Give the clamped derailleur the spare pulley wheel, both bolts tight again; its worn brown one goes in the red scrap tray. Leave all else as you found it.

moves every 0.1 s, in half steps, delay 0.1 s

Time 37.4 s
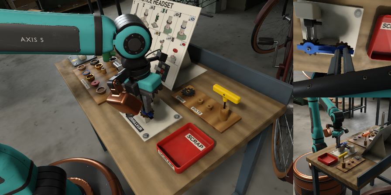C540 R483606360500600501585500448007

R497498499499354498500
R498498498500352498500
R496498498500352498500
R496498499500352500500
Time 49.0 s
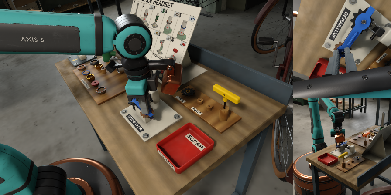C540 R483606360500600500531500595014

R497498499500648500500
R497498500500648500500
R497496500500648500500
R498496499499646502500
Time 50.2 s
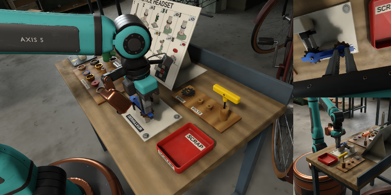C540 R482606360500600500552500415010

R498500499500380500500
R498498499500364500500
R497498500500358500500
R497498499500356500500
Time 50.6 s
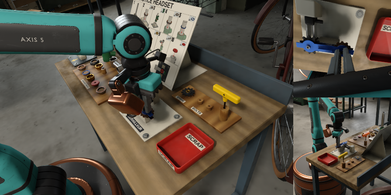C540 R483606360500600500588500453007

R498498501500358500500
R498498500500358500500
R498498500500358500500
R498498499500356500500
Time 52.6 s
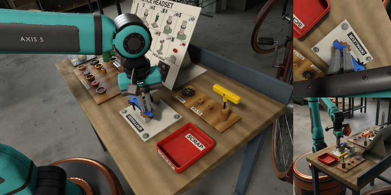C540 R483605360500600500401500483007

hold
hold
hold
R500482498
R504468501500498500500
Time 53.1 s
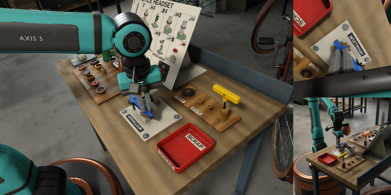C540 R482605360500600500402500480007

R527464510500494500500
R552472523500486500500
R582492538500478500500
R603510549500472500500
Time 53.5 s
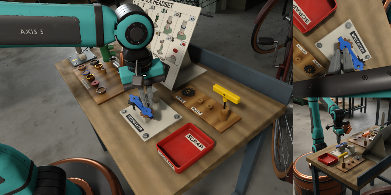C540 R486600361500600500403500477007

R621520552500470500500
R630524552501468498500
R633526551501468498500
R628526547501468498500
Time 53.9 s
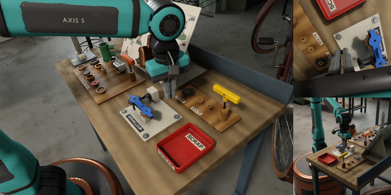C540 R504602369499600500408499462007

R609532541501472498500
R585538531501478498500
R552538519
R527534510
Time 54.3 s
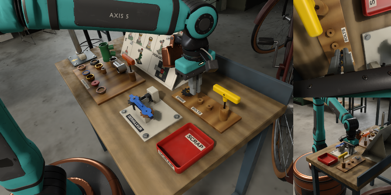C540 R523608376500600500415500447007

R509522504
R502510501500498500500
hold
hold
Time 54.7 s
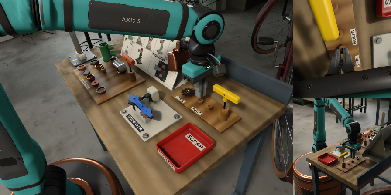C540 R527612377500600500417500445007

hold
hold
R498498499
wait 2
R497506501
R494512501
R493514503
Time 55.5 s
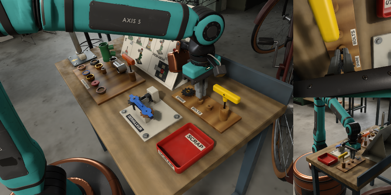C540 R527613377500600500417500444007

R494512501
R496510499
R497510501
hold
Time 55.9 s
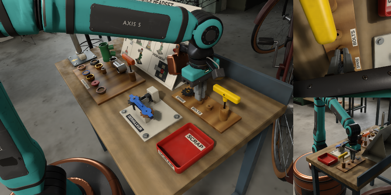C540 R526615378500600500417500444007

R498504499
hold
hold
hold
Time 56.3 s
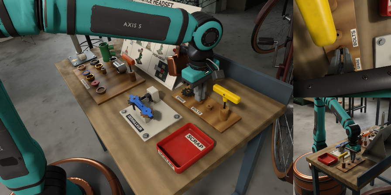C540 R526616378500600500417500444007

R498502499
R498504499
R498504499
R498502499500500500515
R498500499500500500509
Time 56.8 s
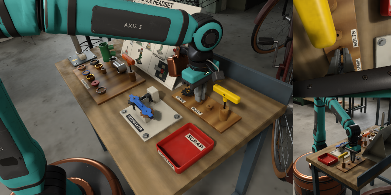C540 R526617378500600500417500444011

R498496499
R498482499
R494466498
R470450494
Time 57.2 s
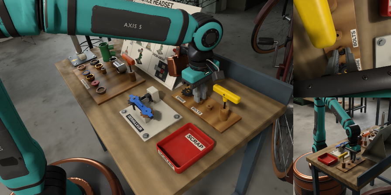C540 R526616378500600500417500444016

R442442490500500500504
R407442481
R382448474
R363454471
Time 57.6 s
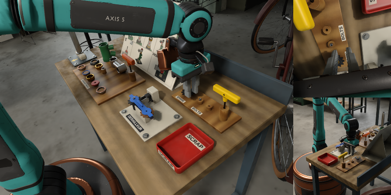C540 R516608376500600500417500444020

R354458470
R352456473
R357458476
R376472480
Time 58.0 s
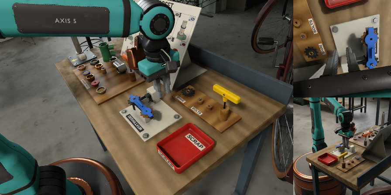C540 R494601371500600500417500444020

R400492481
R432512486
R461522490
R482518495
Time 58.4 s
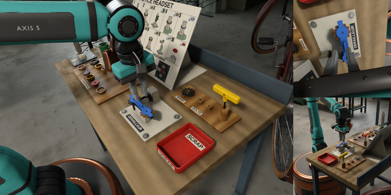C540 R478600369500600500417500444020

hold
hold
hold
hold
R499508497500502500500
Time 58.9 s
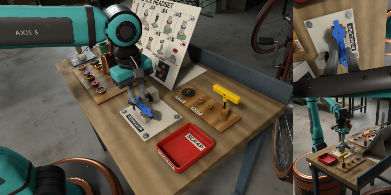C540 R477602368500600500417500444020

R501518496
R501522496500504500500
R499520497
R498512499
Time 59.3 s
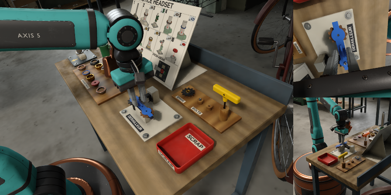C540 R477605368500600500416500446020

hold
hold
hold
R498500499500500500480
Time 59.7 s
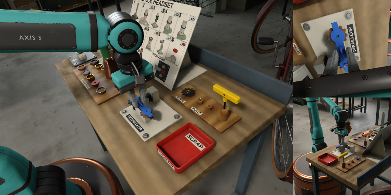C540 R477606368500600500416500446020

hold
hold
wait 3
R495498497500512500500
R489498495500526500500
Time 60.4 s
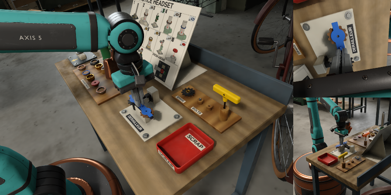C540 R477606368500600500416500446003

R484498492500544500500
R479498493500558500500
R477500493500566500500
R477500493500568500500
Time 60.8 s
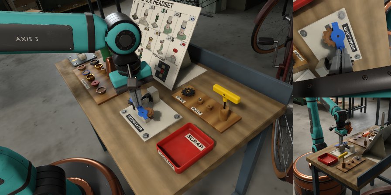C540 R475606367500600500407500464003

R476500495498568499500
R476500496498566500500
R478500498498560500500
R482500500500550500500
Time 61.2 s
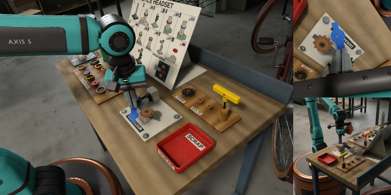C540 R472606366500600500400500502003

R486500499500532500500
hold
hold
hold
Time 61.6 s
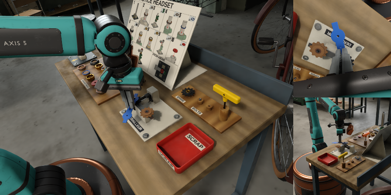C540 R470606367500600501403500524003

R498500499498500500500
hold
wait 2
R498500499500498500514
R498500499500498500513
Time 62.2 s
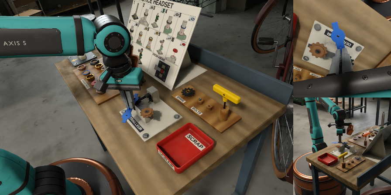C540 R470606367500600500403500525003

hold
hold
R500496498
R500486498
R500476498500498500500
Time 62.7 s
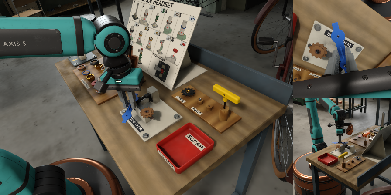C540 R470606366500600500403500524016

R505466495500484500500
R517462492500466500538
R529470485500442500500
R539482479500422500500
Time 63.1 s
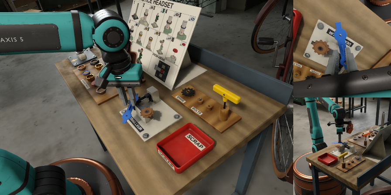C540 R471602366500600500401500517024

R544492476500410500500
R547498477498408500500
R542508478498420500500
R534518483498436499500
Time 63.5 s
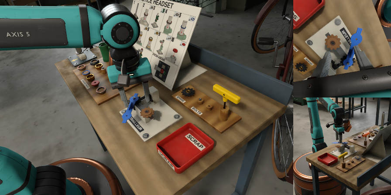C540 R477600362500600501404500472054

R521522487500460500500
R511524492500478500500
hold
hold
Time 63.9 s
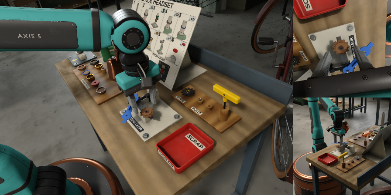C540 R482603360500600500416500446054

R498502499
hold
hold
hold
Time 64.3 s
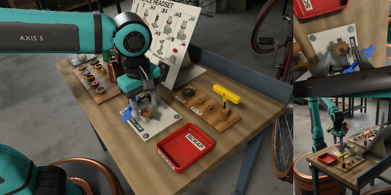C540 R482605360500600500417500445054

R498508499
R498518496
R498526496
R499526497
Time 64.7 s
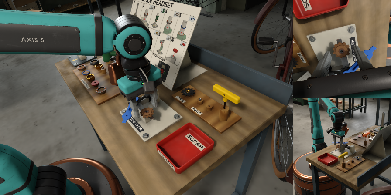C540 R482607360500600500417500445054

R498518499
hold
hold
hold
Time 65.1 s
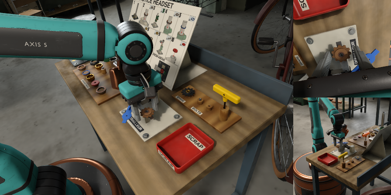C540 R482610359500600500417500445054

R500498500500500500460
R500498500500500500460
R498498499500500500460
R497498498501500498490
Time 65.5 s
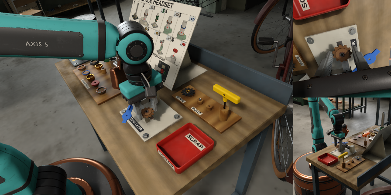C540 R483610360500600500417500445045

R497498498500500500490
R497498498500500500490
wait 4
R497486498
R498472496
R505454489500498500500
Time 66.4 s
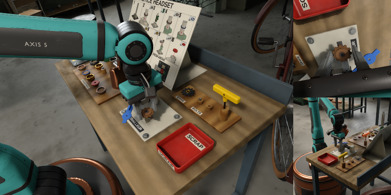C540 R483609360500600500417500445045

R514444478500494500500
R535460458498488499500
R552486441498482499500
R571506423498478499500
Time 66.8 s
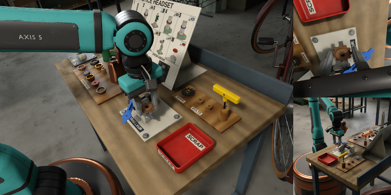C540 R485602357500600501418500442045

R581516411500474500500
R582520410500474500500
R576526415498474499500
R563534430499478499500
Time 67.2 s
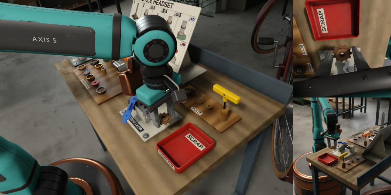C540 R497604344500600501427501432045

R547540448499484499500
R529540467497490500500
R517532482
R506520492
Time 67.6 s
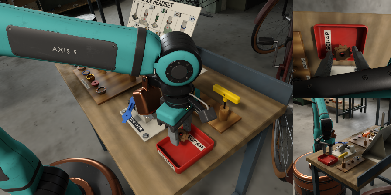C540 R506610334500600501434500425045

hold
hold
hold
hold
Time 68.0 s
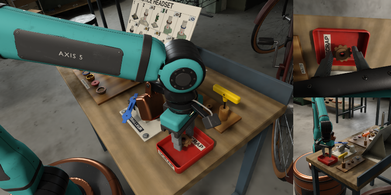C540 R507613333500600500435500424045

R498508501
R497518500
R497534500
R500546500
R500544500
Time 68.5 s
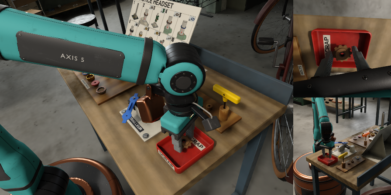C540 R507616333500600500435500424045

R501534502
R498518501
hold
hold
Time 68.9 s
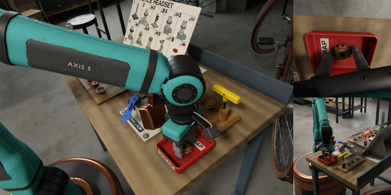C540 R507622334500600500435500424045

hold
hold
R498498501502500499514
R498498501502500499509
hold
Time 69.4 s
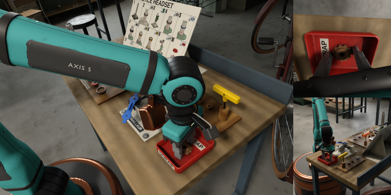C540 R507622334500600500435500424055

hold
R499490498
R499478498
R498460501
R498440504
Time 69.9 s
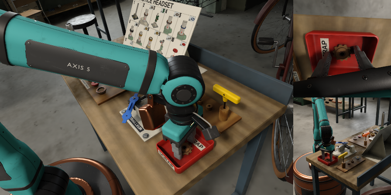C540 R507621334500600500435501424054

R503434521
R508440546
R514460578498500501505
R516478608
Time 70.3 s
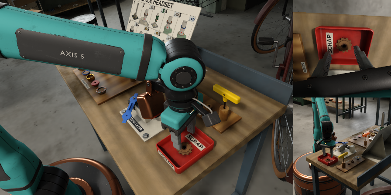C540 R508612336500600500435500424054

R520490628500500500497
R524492635
R527494638
R527496638
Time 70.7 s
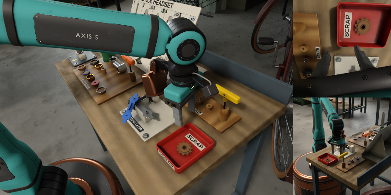C540 R511609355500600499434499424056

R526496636
R523494631503502500500
R522500616
R518514596
